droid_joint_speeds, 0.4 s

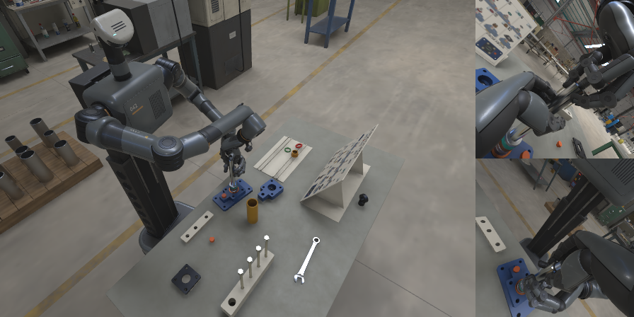R joints 82 16 -76 77 117 -101 -112, 438 73 1018, 0 -1 -100, -98 -18 0, 17, tips 17 29 124, 25 62 125, 6 63 125, -13 41 63. L joints -12 41 -23 114 132 -22 -13, 438 62 961, 4 -100 -4, -100 -4 1, 28, tips 17 -25 124, 26 -69 125, 6 -69 125, -13 -40 67. Torso joints 759. Base. Camera 863 -628 1839, -35 62 -70, 90 44 -6

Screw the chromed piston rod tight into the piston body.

[-0.10, 0.26, 0.06, 0.22, 0.09, 0.39, 0.63, 0.98, 0.000, 0.000, 0.000, 0.000, 0.000, 0.000, 0.000, 0.000, 0.000, 0.000, 0.000, -0.008, 0.00, 0.01, -0.01, 0.01, 0.00, 0.01, 0.01, 0.71, 0.000, 0.000, 0.000, 0.000, 0.000, 0.000, 0.000, 0.000, 0.000, 0.000, 0.000, 0.000, -0.001, 0.000, 0.000, 0.000]
